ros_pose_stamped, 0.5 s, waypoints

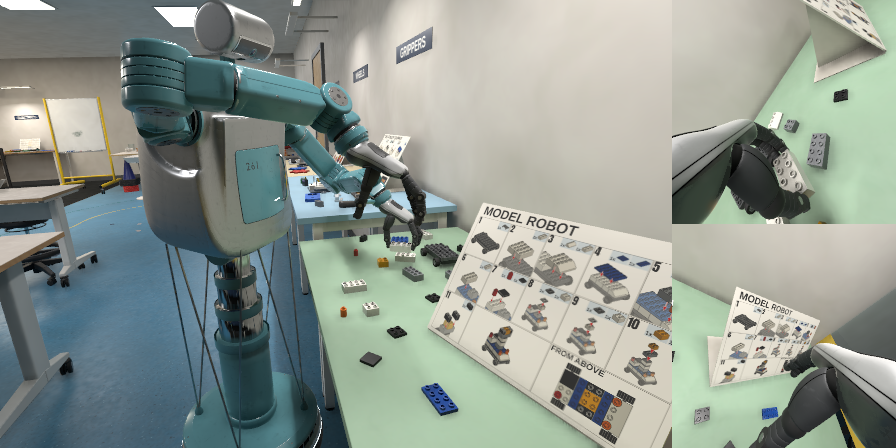R 544 -197 280, 0 0 -100, 100 0 0, 96, tips 15 -12 123, 21 106 124, 4 106 125. L 464 208 83, 0 0 -100, -100 -7 0, 57, tips 16 -11 125, 23 -83 125, 6 -83 125. Base. Camera 742 -866 458, -40 88 -27, 91 40 -4
right_pose: {position: {x: 0.5436, y: -0.1973, z: 0.2801}, orientation: {x: 0.707, y: 0.707, z: 0.001, w: 0.000}}
right_gripper: {position: 0.0960}
right_thumb: {thumb_x: 0.0150, thumb_y: -0.0120, thumb_z: 0.1231}
right_index: {index_x: 0.0212, index_y: 0.1056, index_z: 0.1243}
right_middle: {middle_x: 0.0040, middle_y: 0.1063, middle_z: 0.1253}
left_pose: {position: {x: 0.4640, y: 0.2078, z: 0.0829}, orientation: {x: -0.730, y: 0.683, z: 0.000, w: 0.003}}
left_gripper: {position: 0.0569}
left_thumb: {thumb_x: 0.0157, thumb_y: -0.0114, thumb_z: 0.1245}
left_index: {index_x: 0.0233, index_y: -0.0833, index_z: 0.1255}
left_middle: {middle_x: 0.0062, middle_y: -0.0833, middle_z: 0.1251}
base: {forward: 0.0000, left: 0.0000, turn_left: 0.000}

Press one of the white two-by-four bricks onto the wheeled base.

right_pose: {position: {x: 0.5434, y: -0.1979, z: 0.2801}, orientation: {x: 0.707, y: 0.707, z: 0.000, w: 0.000}}
left_pose: {position: {x: 0.4636, y: 0.2074, z: 0.0832}, orientation: {x: -0.730, y: 0.683, z: -0.001, w: 0.003}}
left_gripper: {position: 0.0421}
left_thumb: {thumb_x: 0.0194, thumb_y: -0.0551, thumb_z: 0.1115}
left_index: {index_x: 0.0216, index_y: -0.0604, index_z: 0.1216}
left_middle: {middle_x: 0.0055, middle_y: -0.0605, middle_z: 0.1192}
base: {forward: 0.0540, left: 0.0330, turn_left: -0.164}
